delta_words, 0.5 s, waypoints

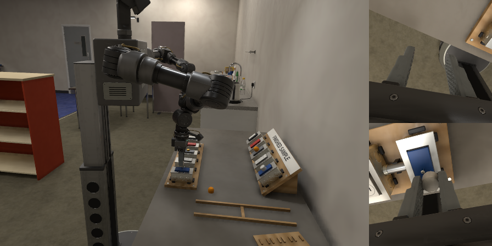R -2 502 1047, 0 100 0, -13 0 -99, 23. L 15 414 1675, 0 100 0, 5 0 -100, 45. Base. Camera 619, 1 29 96, 100 -2 0

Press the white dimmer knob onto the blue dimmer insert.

R right 3 down 10 away 11 tipaway 0 close 11 L near 1 tipaway 0 B500500500
